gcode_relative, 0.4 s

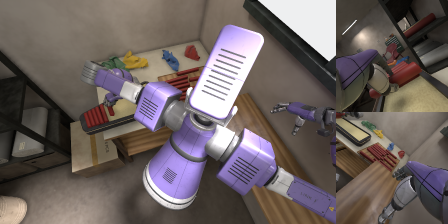R 331 -270 372, 0 0 -100, 47 88 0, 96, tips 15 -12 123, 21 106 124, 4 106 125, -13 107 122. L 11 574 118, -41 21 -89, 79 -41 -46, 10, tips 15 -29 124, 15 -65 125, 7 -45 63, -10 -43 56. Base. Camera -229 -63 1006, 41 30 -86, 60 -80 0

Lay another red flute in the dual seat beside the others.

T2 G91 G1 X-8.9 Y-0.9 Z-20.5 A0.2 B0.0 C0.8 S0.0
